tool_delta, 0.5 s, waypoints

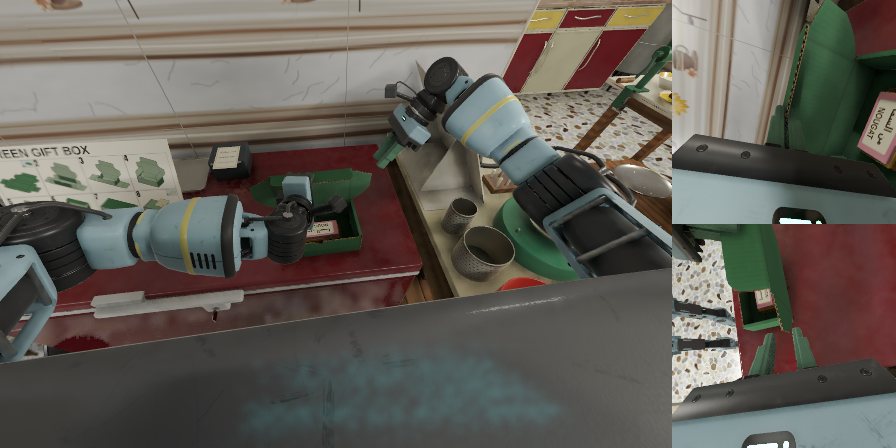R 113 400 520, -55 83 -13, -16 5 99, 25. L -63 403 445, 10 26 96, 4 96 -27, 2. Base. Head -8 52. Camera 609, 0 79 62, 100 0 0

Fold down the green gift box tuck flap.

R500500500500500500500 L498486508462500490498 B500500500
